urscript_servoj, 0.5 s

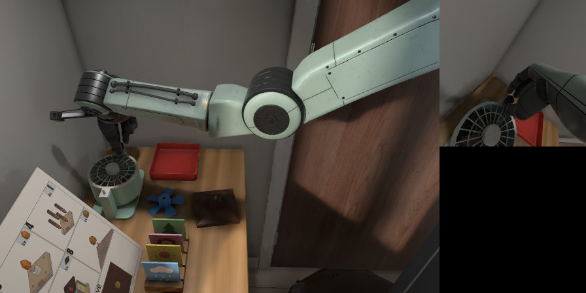R joints 11 46 46 -36 -81 74, 763 -245 866, 0 0 -100, 12 -99 0, 26, tips 19 34 148, 31 78 150, 8 79 150, -14 49 79. Torso joints 661. Base. Camera 468 411 1426, 3 -76 -65, -100 -4 0
servoj([0.1907, 0.7988, 0.8100, -0.6205, -1.4131, 1.2965])
rq_move(198)
set_thumb([0.019, 0.034, 0.148])
set_index([0.031, 0.078, 0.150])
set_middle([0.008, 0.079, 0.150])
set_ring([-0.014, 0.049, 0.079])
set_torso([0.661])
set_base([0.000, 0.000, 0.0000])

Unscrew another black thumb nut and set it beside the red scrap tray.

servoj([0.1870, 0.8055, 0.7946, -0.6216, -1.4078, 1.3007])
rq_move(218)
set_thumb([0.019, 0.038, 0.148])
set_index([0.031, 0.074, 0.150])
set_middle([0.008, 0.073, 0.149])
set_base([0.000, 0.000, 0.0004])
